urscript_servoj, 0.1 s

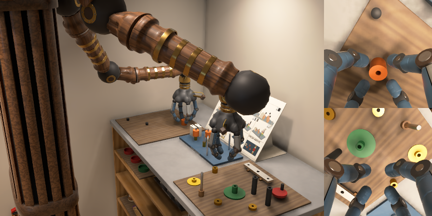R joints 59 69 -114 115 60 -79 -27, 541 -235 161, 0 0 -100, 0 100 0, 40, tips 0 -30 179, 30 0 179, 0 30 179, -30 0 179. L joints 46 34 -57 71 28 -91 87, 710 376 46, 0 0 -100, -18 -98 0, 49, tips 0 34 179, 34 0 179, 0 -35 179, -35 0 179. Torso joints 604. Base. Camera -222 -1219 826, 41 83 -36, 89 -45 -1
servoj([1.0356, 1.2083, -1.9923, 2.0079, 1.0533, -1.3720, -0.4673]) # right
rq_move(203) # right
set_thumb([0.000, -0.030, 0.179]) # right
set_index([0.030, 0.000, 0.179]) # right
set_middle([0.000, 0.030, 0.179]) # right
set_ring([-0.030, 0.000, 0.179]) # right
servoj([0.7944, 0.5915, -0.9974, 1.2368, 0.4894, -1.5818, 1.5103]) # left
rq_move(191) # left
set_thumb([0.000, 0.034, 0.179]) # left
set_index([0.034, 0.000, 0.179]) # left
set_middle([0.000, -0.035, 0.179]) # left
set_ring([-0.035, 0.000, 0.179]) # left
set_torso([0.604])
set_base([0.000, 0.000, 0.0000])

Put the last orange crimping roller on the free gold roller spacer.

rq_move(204) # right
set_index([0.029, 0.000, 0.179]) # right
set_middle([0.000, 0.029, 0.179]) # right
set_ring([-0.029, 0.000, 0.179]) # right
servoj([0.7922, 0.5860, -0.9964, 1.2253, 0.4835, -1.5654, 1.5062]) # left
rq_move(210) # left
set_thumb([0.000, 0.027, 0.179]) # left
set_index([0.027, 0.000, 0.179]) # left
set_middle([0.000, -0.027, 0.179]) # left
set_ring([-0.027, 0.000, 0.179]) # left
set_base([0.000, 0.000, -0.0002])
